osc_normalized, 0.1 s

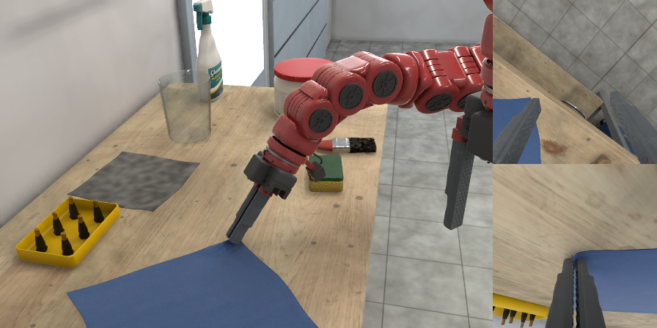R 787 -294 20, 58 -7 -81, 13 99 0, 3. L 706 97 221, 0 0 -100, 0 100 0, 80. Camera 1096 342 529, -41 -78 -47, -87 49 -4

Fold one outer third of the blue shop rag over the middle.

[0.005, -0.099, 0.000, -0.003, -0.011, 0.059, 0.86, 0.000, 0.000, 0.000, 0.000, 0.000, 0.000, -1.00]
